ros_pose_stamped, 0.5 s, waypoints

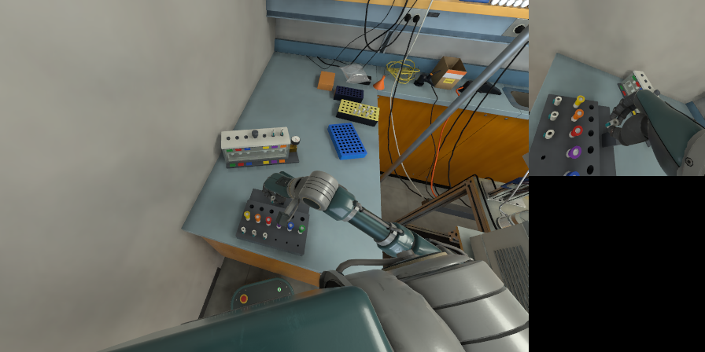R 380 -108 158, 6 3 -100, 83 56 7, 7, tips 15 36 124, 23 59 125, 6 56 125, -10 41 59, -21 40 54. Base. Head -13 58. Camera 119 -20 737, 52 -11 -85, -22 -98 0
pose: {position: {x: 0.3802, y: -0.1084, z: 0.1577}, orientation: {x: 0.468, y: 0.883, z: 0.026, w: 0.020}}
gripper: {position: 0.0069}
thumb: {thumb_x: 0.0153, thumb_y: 0.0355, thumb_z: 0.1245}
index: {index_x: 0.0231, index_y: 0.0591, index_z: 0.1248}
middle: {middle_x: 0.0065, middle_y: 0.0558, middle_z: 0.1245}
ring: {ring_x: -0.0097, ring_y: 0.0414, ring_z: 0.0594}
little: {little_x: -0.0215, little_y: 0.0405, little_z: 0.0538}
base: {forward: 0.0000, left: 0.0000, turn_left: 0.000}
head: {pan: -0.221, tilt: 1.012}

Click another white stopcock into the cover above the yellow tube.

pose: {position: {x: 0.5103, y: -0.1258, z: 0.1824}, orientation: {x: 0.406, y: 0.913, z: 0.030, w: 0.019}}
gripper: {position: 0.0000}
thumb: {thumb_x: 0.0143, thumb_y: 0.0410, thumb_z: 0.1224}
index: {index_x: 0.0227, index_y: 0.0568, index_z: 0.1242}
middle: {middle_x: 0.0065, middle_y: 0.0534, middle_z: 0.1236}
ring: {ring_x: -0.0098, ring_y: 0.0426, ring_z: 0.0578}
little: {little_x: -0.0216, little_y: 0.0415, little_z: 0.0525}
base: {forward: -0.0002, left: 0.0001, turn_left: 0.000}
head: {pan: -0.222, tilt: 1.012}
